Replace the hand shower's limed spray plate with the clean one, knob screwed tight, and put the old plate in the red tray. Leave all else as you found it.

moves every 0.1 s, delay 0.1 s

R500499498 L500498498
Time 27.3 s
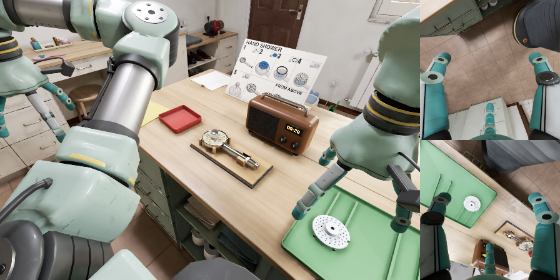C540 R552576304500600500421500561142t500418647i571541647m429541647e607534264 L403572348500600500579500439142t500582647i571459647m429459647e471527352 E538540

hold
R501499498
R501499497 B500501500
R502499497 B500502500
R502499496 L500499499 B500502500
R502499496 B500503500
R503499495 B501503500
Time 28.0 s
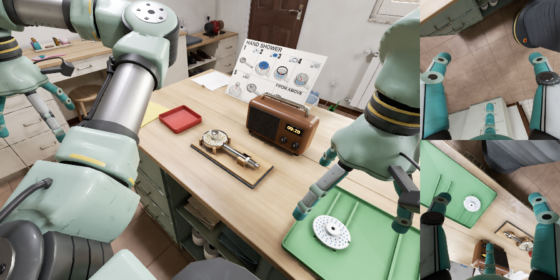C540 R552576304500600500421500561142t500418647i571541647m429541647e607534264 L403572349500600500579500439142t500582647i571459647m429459647e471527352 E538540

R504499495 B501504500
R504499495 B501504500
R505499494 B500505500
R504498494 B500505500
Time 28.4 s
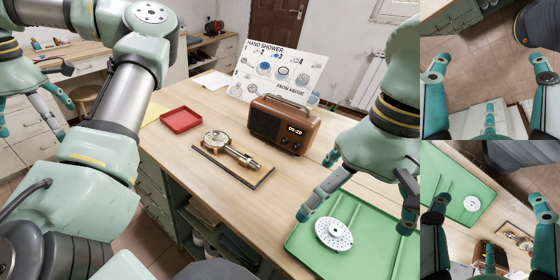C540 R555568300500600500421500562142t500418647i571541647m429541647e610526260 L406564347500600500579500439142t500582647i571459647m429459647e474518350 E538540

R505498493 B501506500
R506498492 B501506500
R507499492 B501507500
R507499492 B501507500
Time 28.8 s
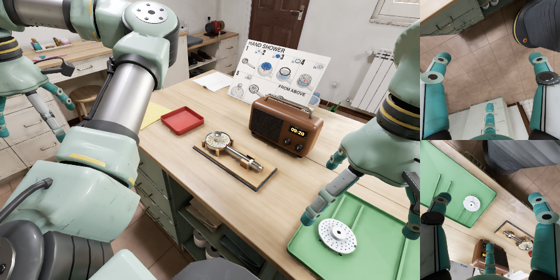C540 R557567299500600500421500562142t500418647i571541647m429541647e611526259 L406564347500600500579500439142t500582647i571459647m429459647e474518351 E538540

R507499491 B501508500
R508499491 B501508500
R508499490 B501509500
R509499489 B501509500
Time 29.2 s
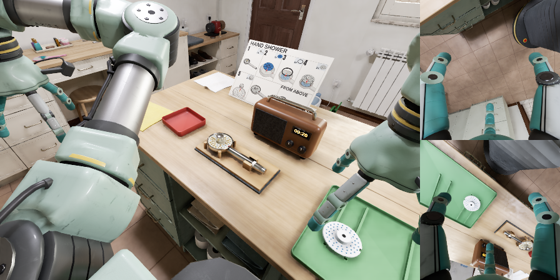C540 R563573294500600500421500562142t500418647i571541647m429541647e617533254 L410570344500600500579500439142t500582647i571459647m429459647e478525348 E538540

R509499489 B501510500
R510499489 B501510500
R510499489 B501511500
R511499488 B501511500
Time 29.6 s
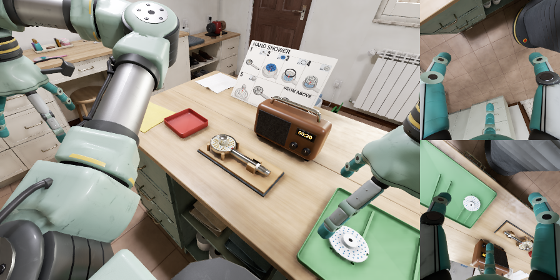C540 R561573294500600500422500562142t500418647i571541647m429541647e615532253 L405569348500600500579500438142t500582647i571459647m429459647e473524351 E538540

R511499487 B501512500
R511499487 B501512500
R512499487 B502512500
R512498487 B502513500
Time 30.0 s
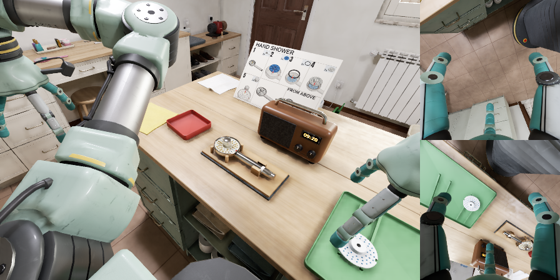C540 R564573288500600500421500562142t500418647i571541647m429541647e618533247 L405570345500600500579500439142t500582647i571459647m429459647e473524348 E538540

R513498486 B502513500
R513499486 B501514500
R513499485 B501514500
R514499484 B502514500
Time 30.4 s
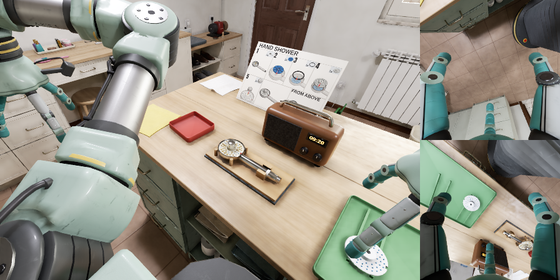C540 R567572288500600500422500563142t500418647i571541647m429541647e619532245 L405569350500600500578500437142t500582647i571459647m429459647e473524352 E538540

R514499484 B502514500
R515499484 B502515500
R515499484 B501516500
R514499484 B502516500
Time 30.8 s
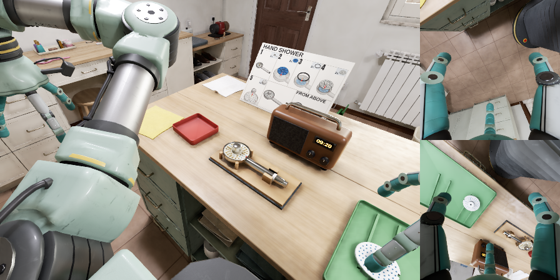C541 R571574285500600500421500561142t500418647i571541647m429541647e623534242 L404570349500600500579500439142t500582647i571459647m429459647e472525353 E538540

R514499483 B502516500
R516499483 B502516500
R517499483 B502516500
R517499482 B502516500
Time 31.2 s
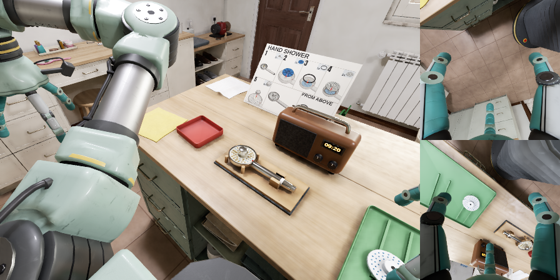C540 R577570277500600500421500562142t500418647i571541647m429541647e627531233 L406567346500600500579500439142t500582647i571459647m429459647e473522349 E538540

R516499482 B502517500
R516499482 B502517500
R516499482 B502518500
R517499482 B502518500
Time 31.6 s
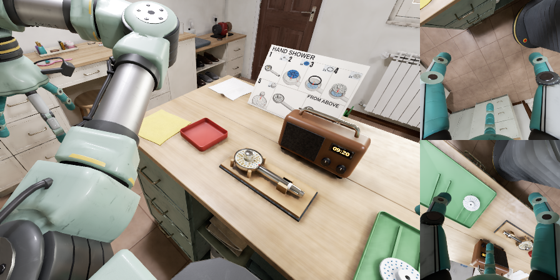C540 R583576277500600500421500561142t500418647i571541647m429541647e631537231 L406572349500600500579500439142t500582647i571459647m429459647e474527353 E538540

R517499482 B502518500
R517499482 B502518500
R518499481 B502518500
R518499481 B502518500
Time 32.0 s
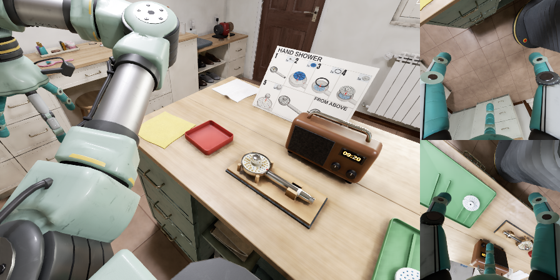C540 R587571268500600500421500562142t500418647i571541647m429541647e633533218 L406568347500600500579500439142t500582647i571459647m429459647e474523350 E538540

R518499481 B502518500
R518499481 B502519500
R518499481 B502519500
R517499481 B502519500
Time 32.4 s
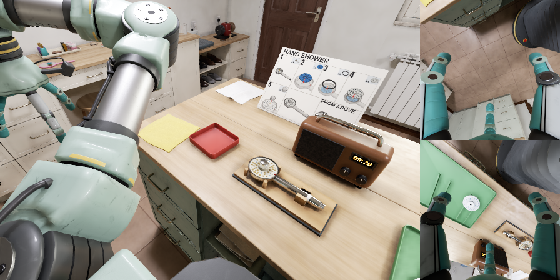C540 R593571263500600500421500562142t500418647i571541647m429541647e634533210 L406567347500600500579500438142t500582647i571459647m429459647e474522350 E538540

R518499481 B502519500
R518499480 B502519500
R518499480 B502519500
R518499480 B502519500
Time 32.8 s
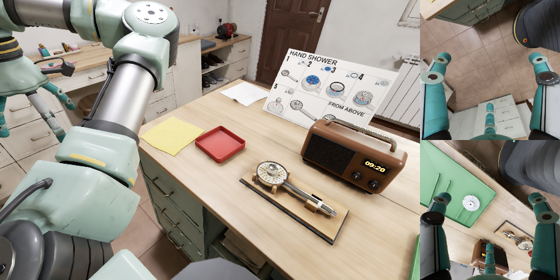C539 R596572258500600500421500562142t500418647i571541647m429541647e633534202 L404568347500600500579500439142t500582647i571459647m429459647e471523350 E538540

R518499480 B502519500
R518498481 B502518500
R518499481 B503519500
R518499481 B503519500
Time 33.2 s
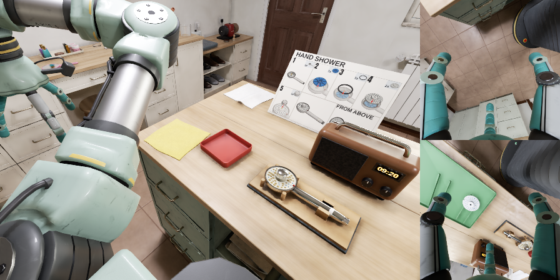C540 R604570247500600500422500562142t500418647i571541647m429541647e635533188 L407566343500600500578500438142t500582647i571459647m429459647e475521346 E538540

R518499481 B502519500
R518499482 B502518500
R517498480 B502519500
R517499480 B502519500
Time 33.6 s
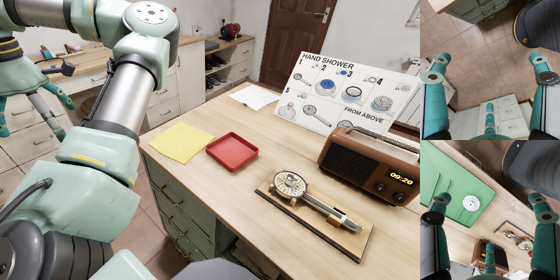C540 R607573246500600500421500562142t500418647i571541647m429541647e632537185 L404569347500600500579500439142t500582647i571459647m429459647e472524350 E538540

R517499481 B502519500
R517499482 B502518500
R517499482 B502518500
R518499481 B502518500
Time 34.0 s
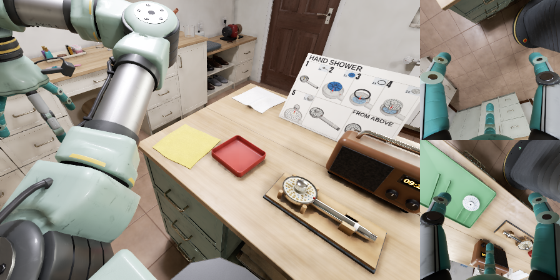C540 R613573242500600500421500561142t500418647i571541647m429541647e631538179 L404569347500600500579500439142t500582647i571459647m429459647e471525351 E538540

R517499481 B502518500
R517499482 B502518500
R516499482 B502517500
R516499483 B502517500
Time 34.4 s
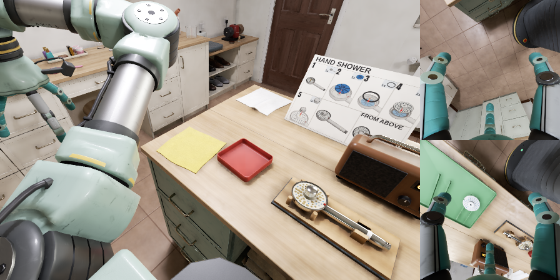C540 R617573238500600500421500561142t500418647i571541647m429541647e629540173 L403569347500600500579500439142t500582647i571459647m429459647e470524351 E538540

R516499483 B502517500
R516499483 B502517500
R515499483 B502517500
R515499483 B502517500
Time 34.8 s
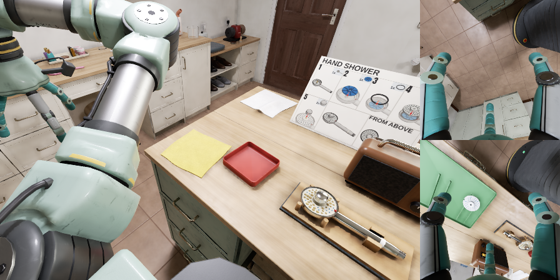C541 R625572231500600500421500562142t500418647i571541647m429541647e630540167 L406568348500600500579500438142t500582647i571459647m429459647e474524351 E538540

R515499483 B502516500
R515499484 B502515500
R515499484 B502515500
R515499484 B502515500
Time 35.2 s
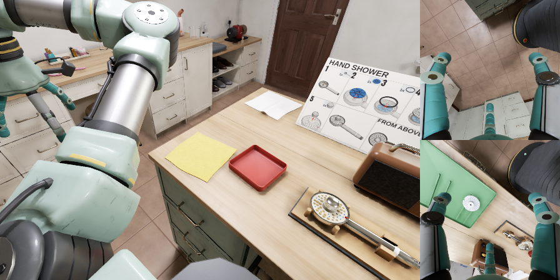C540 R630572227500600500421500561142t500418647i571541647m429541647e629542163 L406568347500600500579500439142t500582647i571459647m429459647e473523351 E538540

R514499485 B502515500
R513498485 B502515500
R513498486 B501515500
R512498486 B501514500
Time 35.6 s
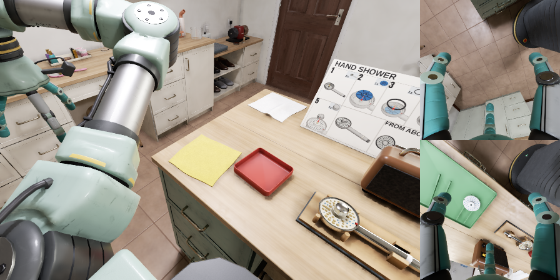C540 R633572222500600500421500562142t500418647i571541647m429541647e625542159 L404568347500600500579500439142t500582647i571459647m429459647e472523351 E538540

R512499486 B501513500
R512499486 B502513500
R512499486 B502513500
R511499487 B502512500
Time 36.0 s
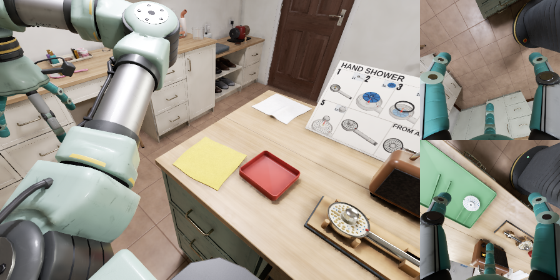C540 R639573218500600500421500561142t500418647i571541647m429541647e626545156 L406569346500600500579500439142t500582647i571459647m429459647e474524350 E538540

R510499488 B501511500
R510499488 B501511500
R510499488 B501511500
R510498489 B501511500
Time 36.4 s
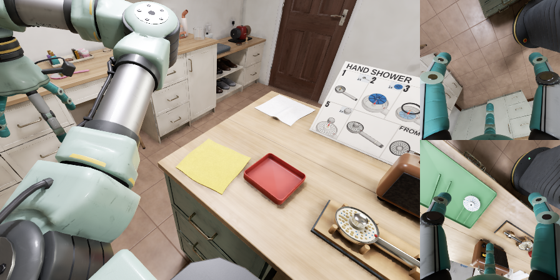C540 R642572214500600500421500562142t500418647i571541647m429541647e625546154 L406568346500600500579500439142t500582647i571459647m429459647e473524350 E538540

R509498490 B501510500
R509498490 B501510500
R508499490 B501509500
R508499490 B501509500
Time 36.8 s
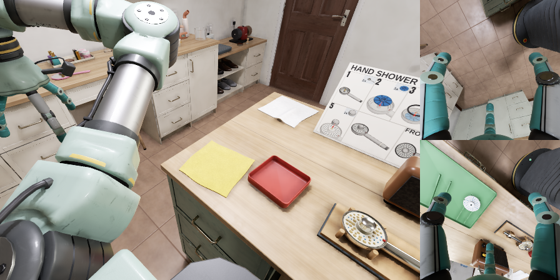C539 R646567211500600500421500561142t500418647i571541647m429541647e626541152 L406564344500600500579500439142t500582647i571459647m429459647e473519348 E538540

R507499490 B501508500
R506498491 B501507500
R506498492 B501507500
R506499492 B501507500
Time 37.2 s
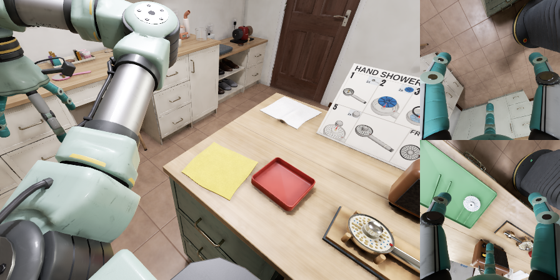C540 R647571209500600500422500562142t500418647i571541647m429541647e623545152 L407567348500600500578500438142t500582647i571459647m429459647e474522351 E538540

R506499493 B501506500
R504498494 B501505500
R504498494 B500505500
R504498494 B500505500
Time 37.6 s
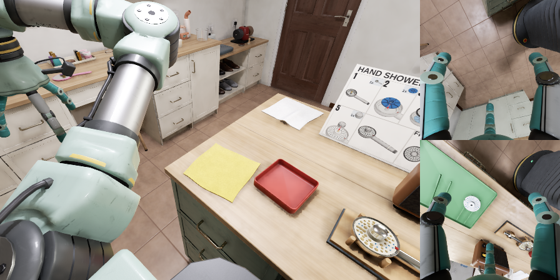C540 R649573202500600500421500562142t500418647i571541647m429541647e623548147 L406569342500600500579500438142t500582647i571459647m429459647e474524346 E538540

R503498494 B500504500
R502498495 B501504500
R502498496
R502498496 B500502500
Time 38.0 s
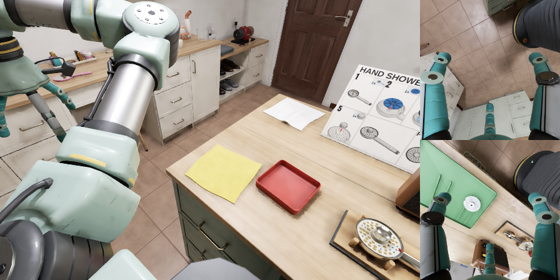C540 R649578206500600500421500561142t500418647i571541647m429541647e622553151 L403574345500600500579500439142t500582647i571459647m429459647e471529349 E538540

B500502500
hold
R499498497
hold
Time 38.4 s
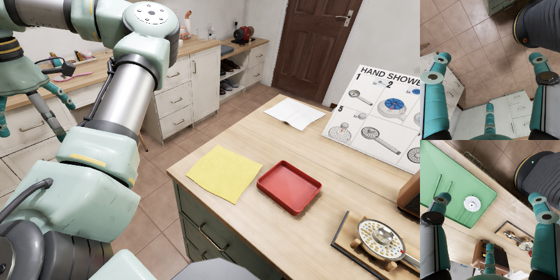C540 R651572204500600500421500562142t500418647i571541647m429541647e622547150 L405568346500600500579500439142t500582647i571459647m429459647e473523349 E538540

hold
hold
hold
hold
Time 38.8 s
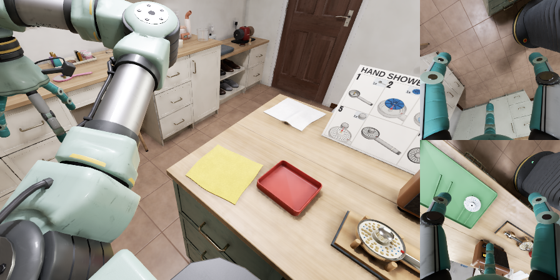C540 R651572204500600500421500562142t500418647i571541647m429541647e622547150 L405568346500600500579500439142t500582647i571459647m429459647e473523349 E538540

E497501
E481504
E452509
E416516
E385522
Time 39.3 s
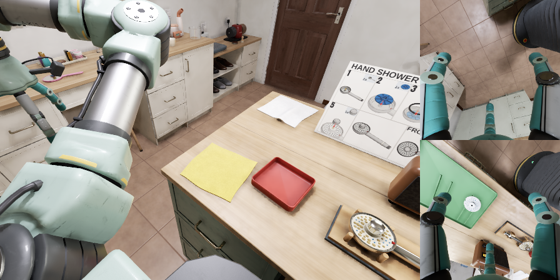C540 R652572209500600500419500559142t500418647i571541647m429541647e625547154 L402568343500600500581500441142t500582647i571459647m429459647e469523348 E534540

E366526
E362527
E373525
E399520
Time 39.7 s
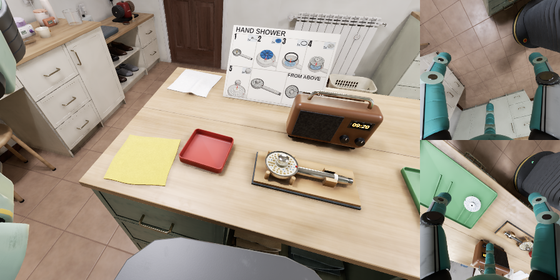C546 R640572278500600500402500518142t500418647i571541647m429541647e640547217 L356568289500600500598500483142t500582647i571459647m429459647e414523323 E506546

E435512
hold
hold
hold
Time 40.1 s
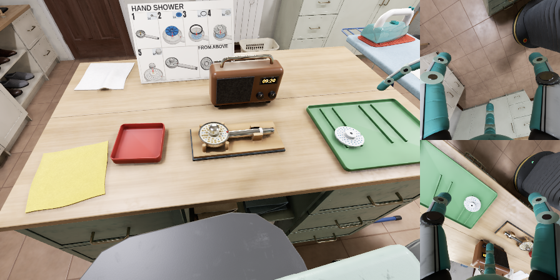C551 R614571333500600500403500477142t500418647i571541647m429541647e639545276 L350566229500600500597500523142t500582647i571459647m429459647e390522284 E486550

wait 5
L500499498500501500500
L501499498499502499500
L502498497499503499500
L503497496498504499500e500504502
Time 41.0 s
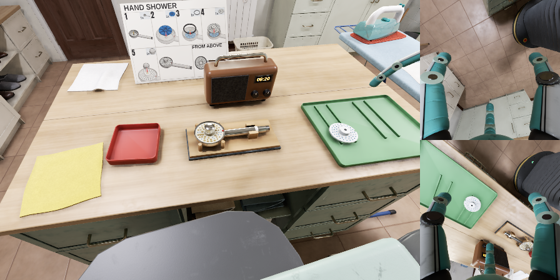C551 R611570336500600500403500474142t500418647i571541647m429541647e638545280 L351566225500600500597500525142t500582647i571459647m429459647e388521281 E485550

L504497495498506498500e499506502
L505496494497507498500e499508503
L506496493496509497500e499508503
L506495492496510497500e500506503
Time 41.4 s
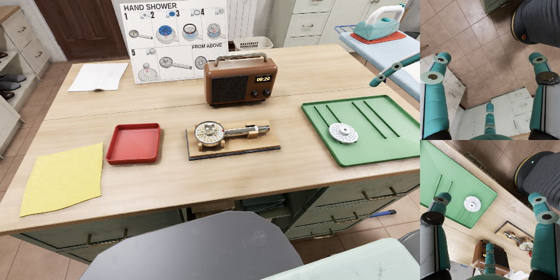C551 R611570336500600500403500474142t500418647i571541647m429541647e638545280 L352566224502600497598499520142t500582647i571459647m429459647e388522281 E485550

L508494492495512496500e500507503
L509494491495513496500e500507503
L510493491495514495500e500509504
L510492491494515494500e499511504
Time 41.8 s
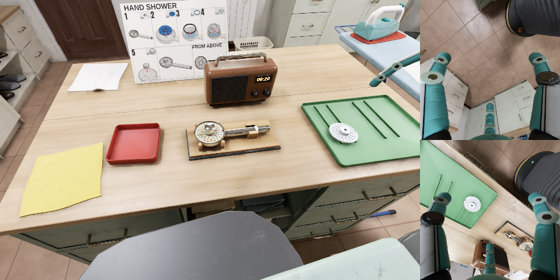C551 R612570336500600500403500474142t500418647i571541647m429541647e638545280 L354564222505600492600496509142t500582647i571459647m429459647e388524282 E485550

L511491491494516493500e499511504
L512490490494517493500e499512504
L514489490494518492500e499512504
L515488490494519491500e499513504
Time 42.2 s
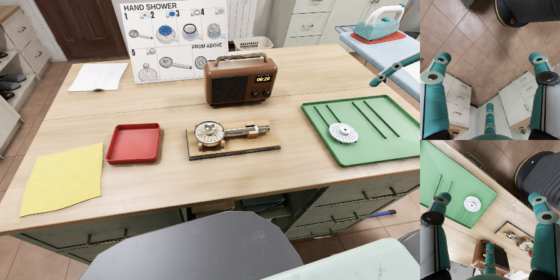C551 R611570336500600500403500474142t500418647i571541647m429541647e638545280 L358562219509598485599490493142t500582647i571459647m429459647e387527283 E485550

L516487491494520490500e499513504
L516486491494520488500e499514504
L517485492494521487500e499514504
L518484493494521486500e499516504
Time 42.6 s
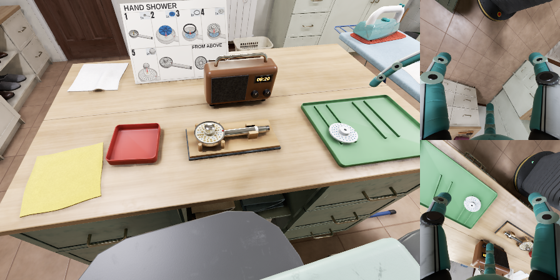C551 R611570336500600500403500474142t500418647i571541647m429541647e638545280 L362558216514596476595480474142t500582647i571459647m429459647e387531283 E485550

L518483494495522486500e500516505
L519483495495522485500e499518504
L520482496496522484500e499516503
L521481497496522482500e499517503
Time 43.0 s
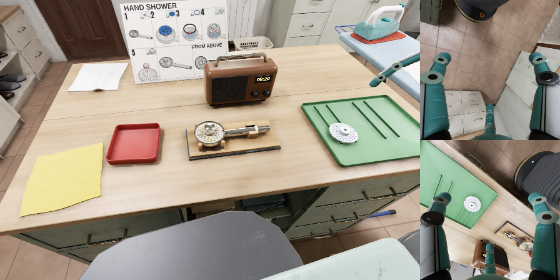C551 R611570336500600500403500474142t500418647i571541647m429541647e638545280 L368553214521592467583465456142t500582647i571459647m429459647e386535284 E485550

L522481499497522481500e499518503
L522480501497522480500e499519503
L522480503498522479500e500518503
L523480504499521478500e500519503
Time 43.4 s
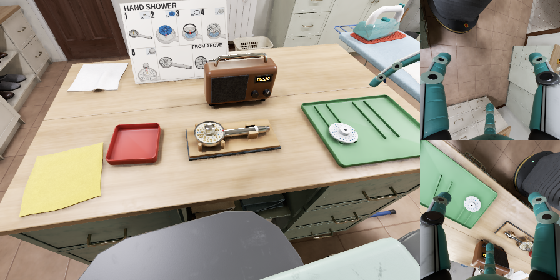C551 R611570336500600500403500474142t500418647i571541647m429541647e638545280 L375547214529586457563449441142t500582647i571459647m429459647e386540285 E485550

L523480506500520477500e500521503
L524480508501520477500e499520501
L524480511502519477500e500520502
L524481513503519476500e500523502
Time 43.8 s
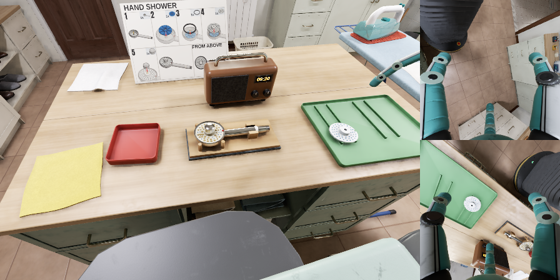C551 R611570336500600500403500474142t500418647i571541647m429541647e638545280 L382541216537578449535437430142t500582647i571459647m429459647e385546285 E485550

L524482515503518475500e501522502
L524483517504517475500e501524502
L524485519505516474500e502522502
L524486521506515475500e501521500
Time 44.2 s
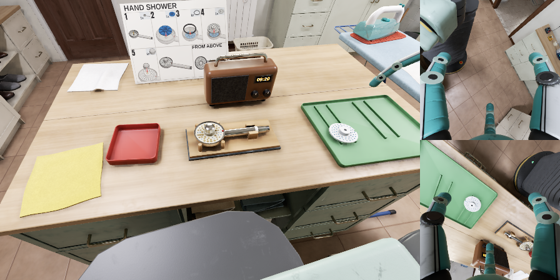C551 R611571336500600500403500474142t500418647i571541647m429541647e638545280 L390536220545569443505434425142t500582647i571459647m429459647e385553285 E485550

L524487522507515474500e501522500
L524489524508514475500e501522499
L524492525509513475500e501523499
L524493527509512475500e502522499
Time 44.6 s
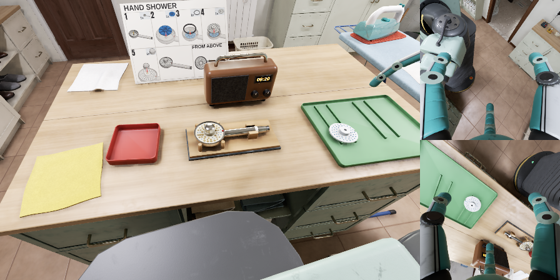C551 R611571336500600500403500474142t500418647i571541647m429541647e638545280 L397531227552560439476442422142t500582647i571459647m429459647e385559285 E485550

L524495529510511475500e502523498
L525496532510509476500e502522498
L527498535510507477500e503523498
L530501539510505478500e504523498
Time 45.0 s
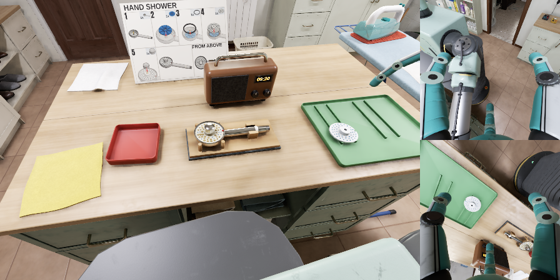C551 R611570336500600500403500474142t500418647i571541647m429541647e638545280 L405529236559551437454458422142t500582647i571459647m429459647e385566284 E485550

L532503543510502479500e505522499
L536505548510500481500e506522499
L542508556510497484500e508520501
L551510565508496489500e509513504
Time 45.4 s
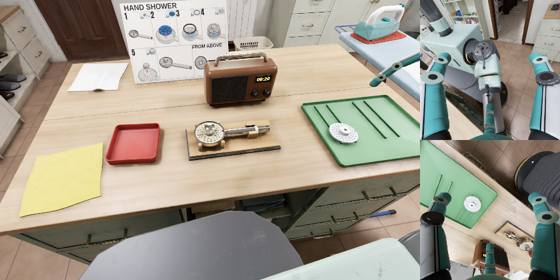C551 R611570336500600500403500474142t500418647i571541647m429541647e638545280 L415530249567543439443477421142t500582647i571459647m429459647e386573283 E485550

L559508569505494497500e512503510
L564505566501492506500e513490515
L567501560497491513500e514476519
L568500553495490518500e515470520
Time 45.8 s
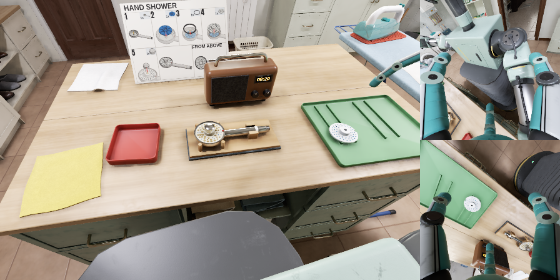C551 R611571336500600500403500474142t500418647i571541647m429541647e638545280 L428532267572541444444486418142t500582647i571459647m429459647e389575286 E485550

L567502547494489520500e514464519
L565506544495487521500e515464518
L562511541496487522500e515465516
L558516539498486522500e516465515
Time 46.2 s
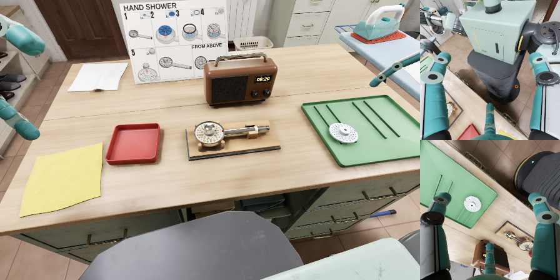C551 R611571336500600500403500474142t500418647i571541647m429541647e638545280 L451533285568552449458471414142t500582647i571459647m429459647e394566292 E485550

L554520538499486522500e515465513
L550523536500485522500e515465511
L544526535501485522500e516466510
L539529534503485522500e516467509
